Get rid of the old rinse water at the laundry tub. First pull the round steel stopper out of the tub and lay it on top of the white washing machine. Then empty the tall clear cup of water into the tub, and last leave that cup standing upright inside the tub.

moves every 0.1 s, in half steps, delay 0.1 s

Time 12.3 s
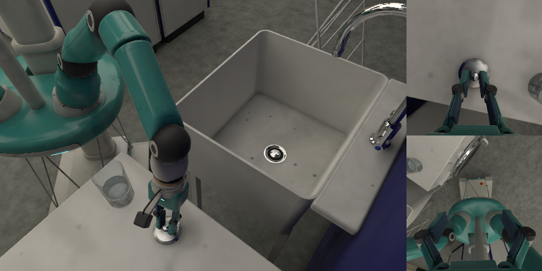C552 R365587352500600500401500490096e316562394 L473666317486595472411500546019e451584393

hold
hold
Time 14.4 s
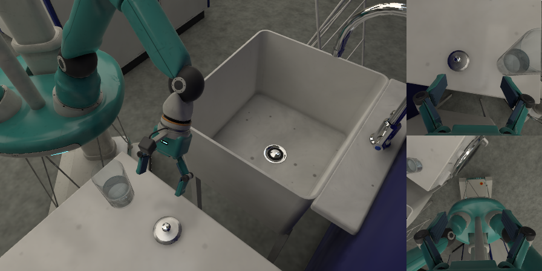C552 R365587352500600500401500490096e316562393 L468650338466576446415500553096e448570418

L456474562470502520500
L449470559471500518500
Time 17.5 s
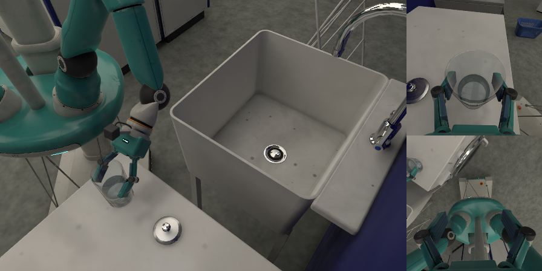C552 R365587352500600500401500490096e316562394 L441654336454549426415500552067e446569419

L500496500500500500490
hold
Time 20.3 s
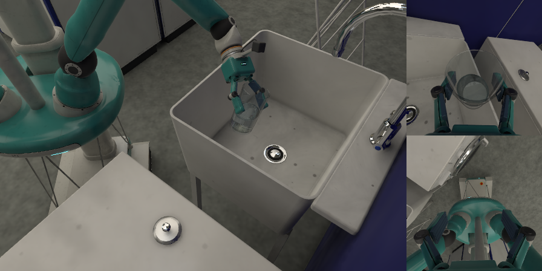C552 R365587352500600500401500490096e316561394 L530649387529544415421460453067e458576437

L555568521484480529500
L547560517484482529500
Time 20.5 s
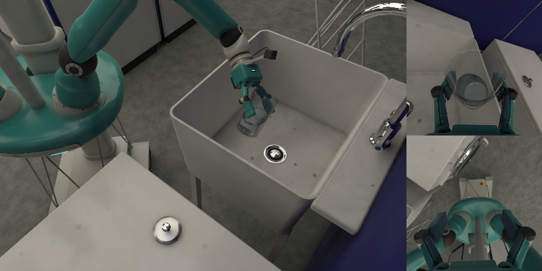C552 R365587352500600500401500490096e316561394 L536656389530542414430449450067e465583438

L542554517484484529500
L536548516484484532500
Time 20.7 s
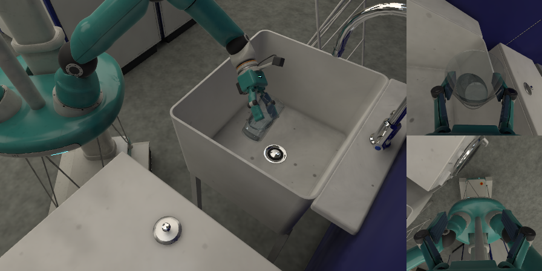C552 R365587352500600500401500490096e316561394 L541663391530541414439439450067e470590439

L532544514484484532500
L528538512484484529500
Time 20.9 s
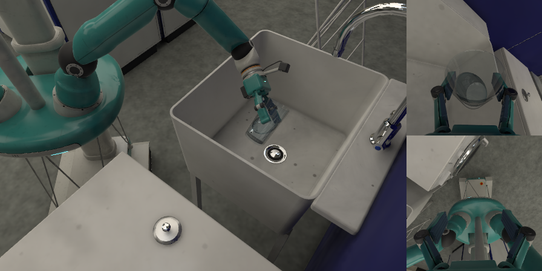C552 R365587352500600500401500490096e316562394 L544668392530539413450429451067e474596439

L526534508486484528500
L522528506486486528500
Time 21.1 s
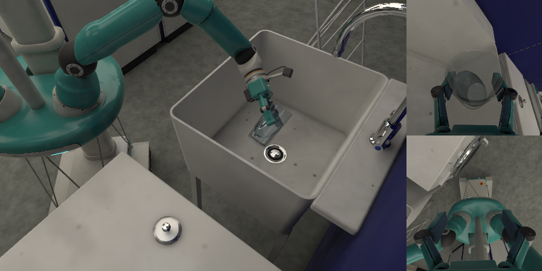C552 R365587352500600500401500490096e316562394 L547672393531538413460422452067e476601440

L519524506486488525500
L518522507487488522500
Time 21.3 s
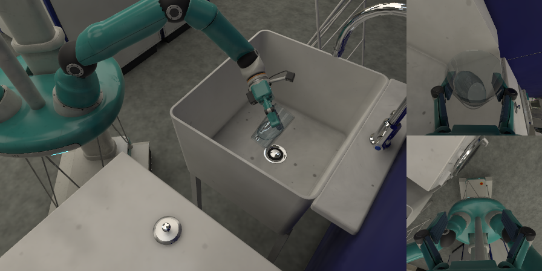C552 R365587352500600500401500490096e316562394 L549675393532536412470416455067e478605440

L515520507487490522500
L511518505488490524500
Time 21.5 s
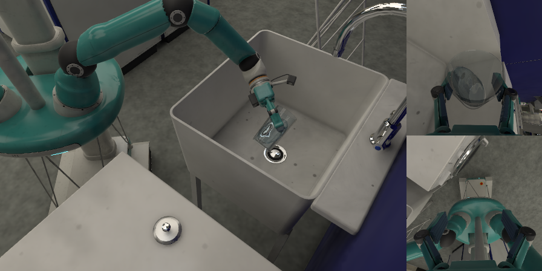C552 R365587352500600500401500490096e316562394 L551678394532534412479412458067e480608441

L512516503488490524500
L512514503488490521500
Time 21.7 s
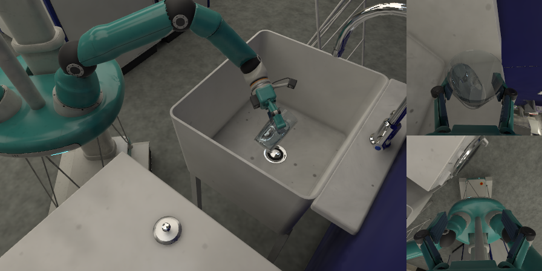C552 R365587352500600500401500490096e316562394 L552680394532534412487409460067e480610441

L510516503488490521500
L510514503488490524500
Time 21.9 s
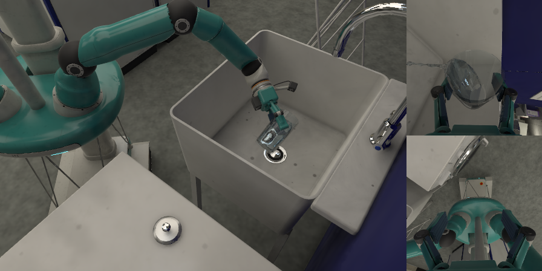C552 R365587352500600500401500490096e316562394 L553682395533532411495407464067e481613441

L510512503488492524500
L510512503487492522500
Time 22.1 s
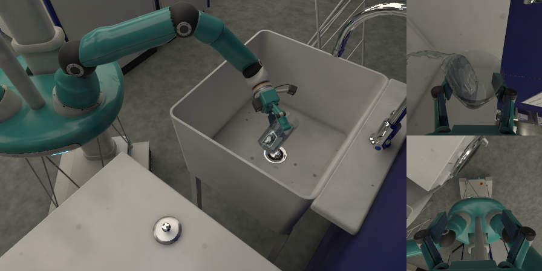C552 R365587352500600500401500490096e316562394 L555684395533531411508405470067e483617442

L508512501487490522500
L508510501487490522500
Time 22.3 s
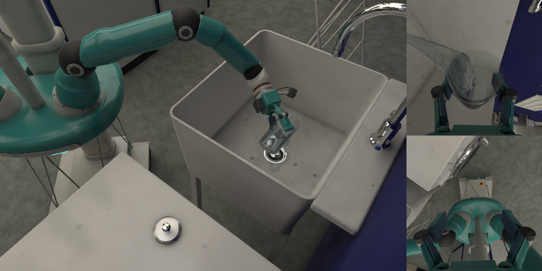C552 R365587352500600500401500490096e316562394 L556686395533529410517405475067e483620442

L506510501488492524500
L506510501488492524500
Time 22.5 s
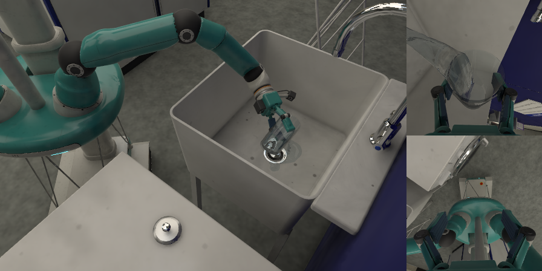C552 R365587352500600500401500490096e316562394 L556687395534528410523405479067e484621442

L506510501487492522500
L506508501487492522500
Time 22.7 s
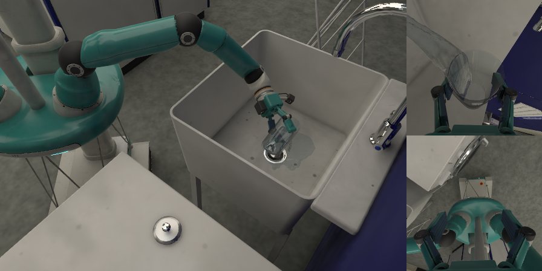C552 R365587352500600500401500490096e316562394 L557689395534527410534407485067e484624442

L504508499488492524500
L504508499488494521500
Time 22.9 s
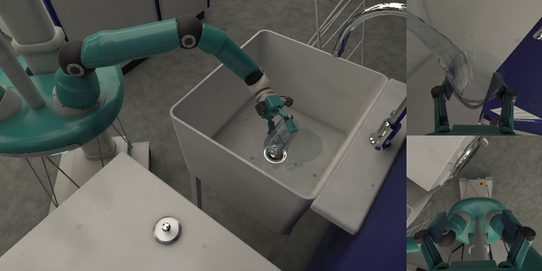C552 R365587352500600500401500490096e316562394 L558690395534526410543410491067e485626442

L504508499490494520500
L503506500492494516500
